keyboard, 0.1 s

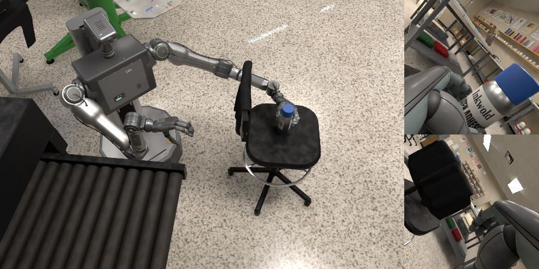R -169 1245 852, 59 75 -30, 80 -50 33, 70, tips 18 12 148, 25 100 150, 5 100 149, -15 100 145, -32 103 130. L 371 1463 1083, -30 11 -95, -95 0 30, 58, tips 18 -17 148, 24 -93 149, 4 -94 149, -15 -93 145, -33 -105 130. Camera 2145, -5 82 57, 100 7 0

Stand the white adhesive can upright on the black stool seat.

L> f2 x15
